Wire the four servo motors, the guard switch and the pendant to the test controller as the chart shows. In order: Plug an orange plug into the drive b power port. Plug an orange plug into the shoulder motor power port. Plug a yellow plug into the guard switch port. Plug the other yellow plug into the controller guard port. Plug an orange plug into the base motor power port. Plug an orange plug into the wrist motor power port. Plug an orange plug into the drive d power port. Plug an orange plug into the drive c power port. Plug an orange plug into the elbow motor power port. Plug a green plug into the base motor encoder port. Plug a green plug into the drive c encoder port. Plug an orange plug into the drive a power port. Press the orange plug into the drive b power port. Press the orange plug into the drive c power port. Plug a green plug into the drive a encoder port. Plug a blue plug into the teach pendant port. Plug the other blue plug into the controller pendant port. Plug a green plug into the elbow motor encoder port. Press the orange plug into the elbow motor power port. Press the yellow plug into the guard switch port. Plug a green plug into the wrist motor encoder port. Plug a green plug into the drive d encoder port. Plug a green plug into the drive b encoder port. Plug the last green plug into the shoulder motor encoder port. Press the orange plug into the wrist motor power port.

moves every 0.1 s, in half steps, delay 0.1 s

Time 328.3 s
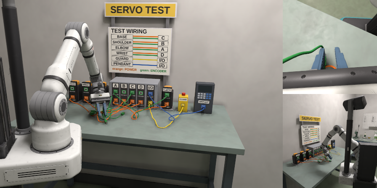C515 R449617574523580445408499461023e426503546

R490538520
R506532522
R520522525
R527516524
R522518520
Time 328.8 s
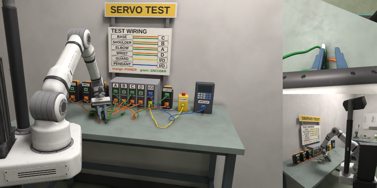C515 R450624579522580445408499462023e428510552

R514522512
R507528505
R503518499
hold
hold
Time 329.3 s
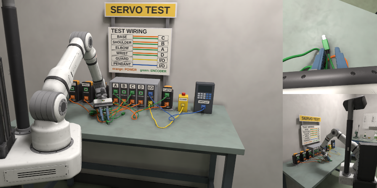C515 R452626581523580445408500462023e428513554

R501512496
hold
hold
hold
hold
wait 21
